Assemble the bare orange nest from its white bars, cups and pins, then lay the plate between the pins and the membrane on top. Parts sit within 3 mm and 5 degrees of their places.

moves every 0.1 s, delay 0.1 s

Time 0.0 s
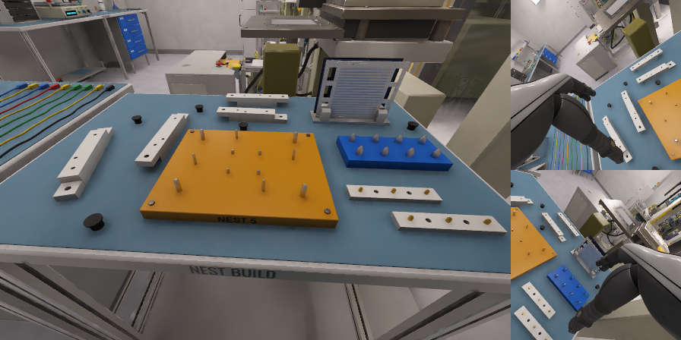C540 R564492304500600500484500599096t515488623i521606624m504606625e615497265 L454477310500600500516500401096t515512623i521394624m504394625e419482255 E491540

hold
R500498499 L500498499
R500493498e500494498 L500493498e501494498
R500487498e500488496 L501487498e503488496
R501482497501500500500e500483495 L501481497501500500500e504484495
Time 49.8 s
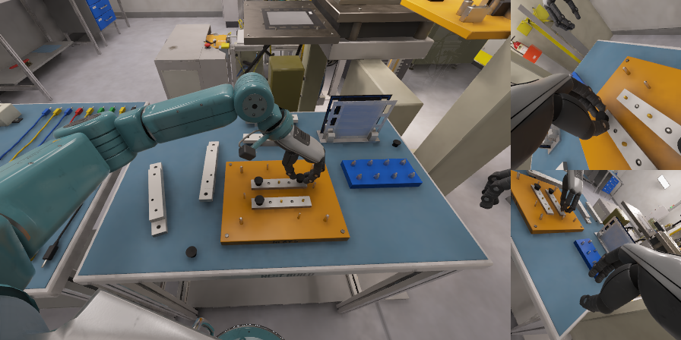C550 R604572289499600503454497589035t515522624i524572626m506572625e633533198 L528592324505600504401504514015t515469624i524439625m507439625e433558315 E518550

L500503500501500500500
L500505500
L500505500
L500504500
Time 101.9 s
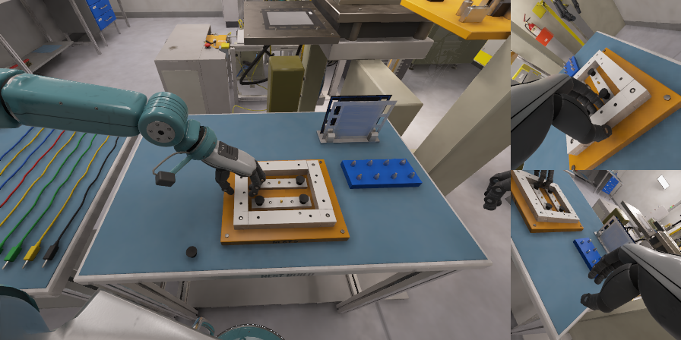C550 R606572289498600503454496589029t515525624i523568625m506569625e633533198 L493593316505600502400505496035t515479624i524430626m506429625e398529305 E518550

L500468499i500498500e496486496
L500476499t500499500m500499500e497489497
Le499496499
hold
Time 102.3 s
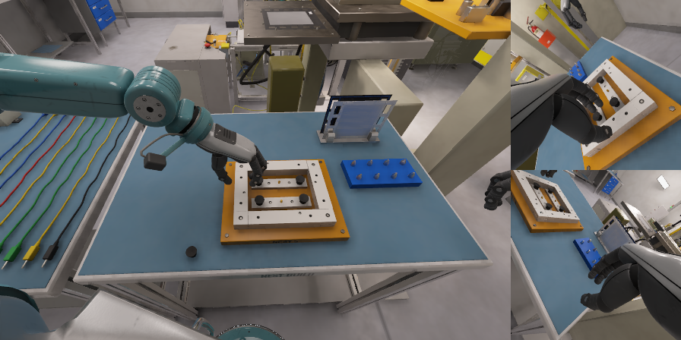C550 R605572289498600503454496589029t515525624i523568625m506569625e633533198 L493584316505600502400505496036t515479624i524428626m506428625e397525303 E518550

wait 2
B500499501
B501496507
B502491517
B503485529
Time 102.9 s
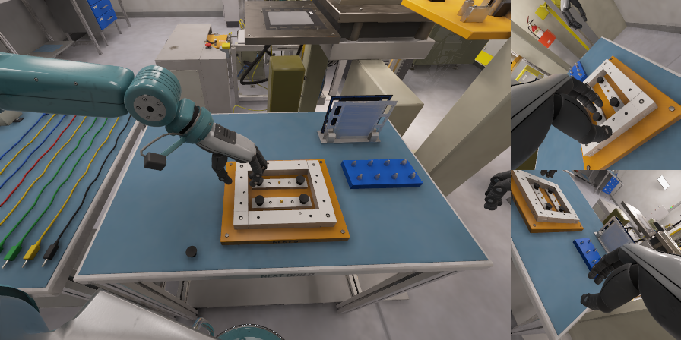C550 R606572289498600503454496589029t515525624i523568625m506569625e633533198 L493584316505600502400505496036t515479624i524428626m506428625e397525303 E518550

B505479541
B506474551
L501500501 B508469559
B509466566
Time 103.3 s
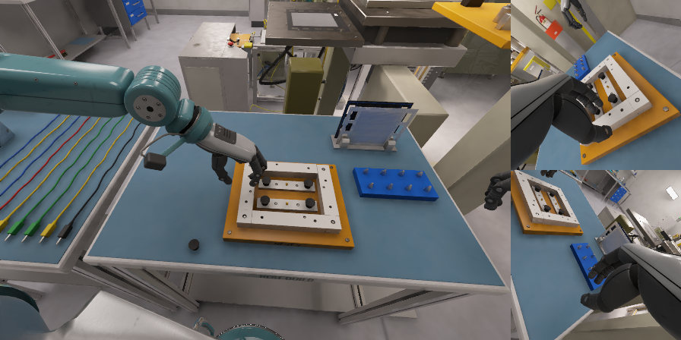C550 R606572289498600503454496589029t515525624i523568625m506569625e635533201 L493584316505600502400505496036t515479624i524428626m506428625e397525301 E518550

B510463572
L500500500 B510462575
B510462575
B510463573
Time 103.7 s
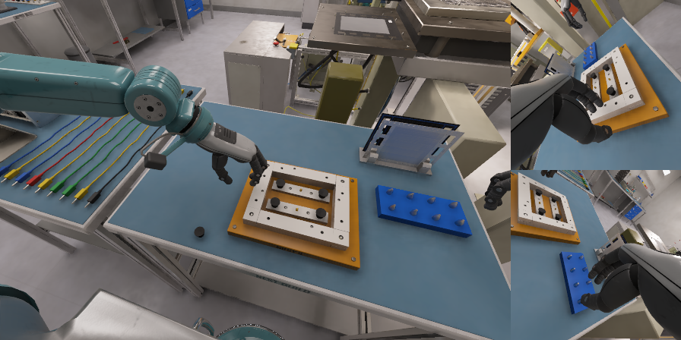C550 R605572289498600503454496589029t515525624i523568625m506569625e633533198 L493584316505600502400505496036t515479624i524428626m506428625e397525304 E518550

B510464570
B509466565
B508470558
B506475550
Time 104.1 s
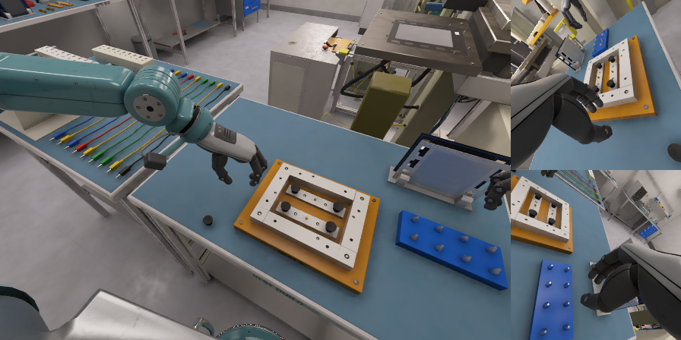C550 R605572289498600503454496589029t515525624i523568625m506569625e633533198 L493584316505600502400505496036t515479624i524428626m506428625e397525303 E518550

B505480540
B503486528
B502492515
hold
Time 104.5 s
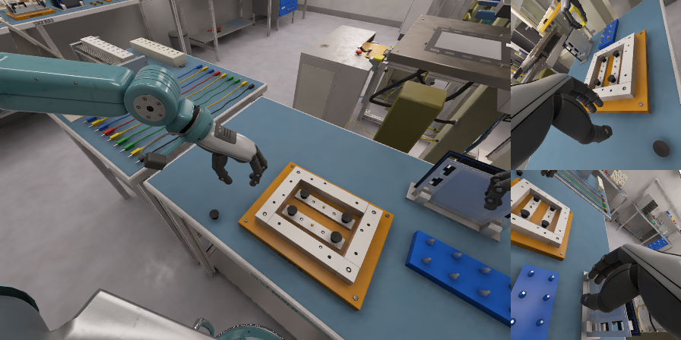C550 R605572289498600503454496589029t515525624i523568625m506569625e633533198 L493584316505600502400505496036t515479624i524428626m506428625e397525303 E518550

hold
B500500500
E486500
E458500
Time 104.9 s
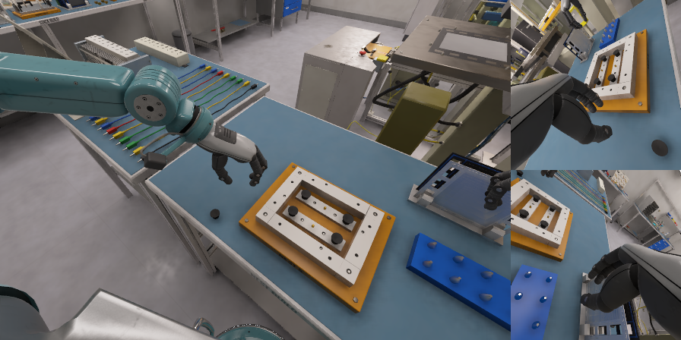C550 R605572289498600503454496589029t515525624i523568625m506569625e633533198 L493584316505600502400505495036t515479624i524428626m506428625e397525303 E518550

E426500
E403500
E399500
E416500
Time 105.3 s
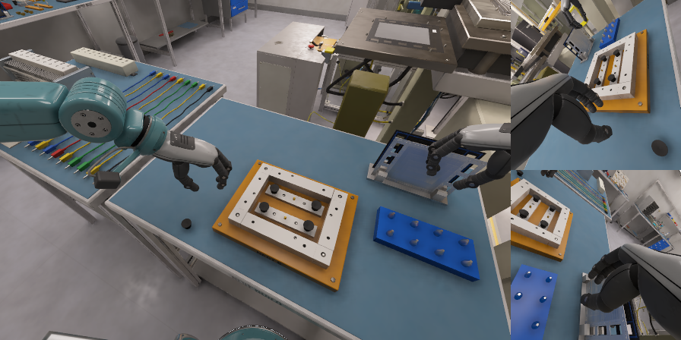C550 R581572319497600503429496570029t515525624i523568625m506569625e636533240 L466584309504600503407505465036t515479624i524428626m506428625e379525267 E500550

E448500
hold
hold
hold
